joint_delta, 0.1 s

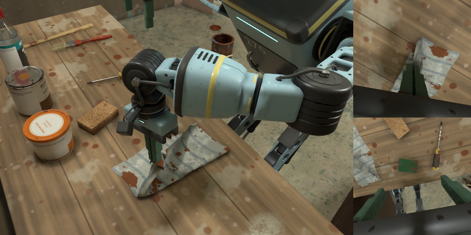R joints 156 32 -90 94 -61 105 -114, 477 -146 284, 0 0 -100, 0 -100 0, 110. L joints 136 24 -97 76 95 -96 67, 613 172 112, 3 15 -99, 29 -95 -13, 2. Torso joints 308. Camera 824 600 672, -39 -62 -68, -85 53 0

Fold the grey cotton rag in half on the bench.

R501500500499500501499500 L500569507556523509540498 T499
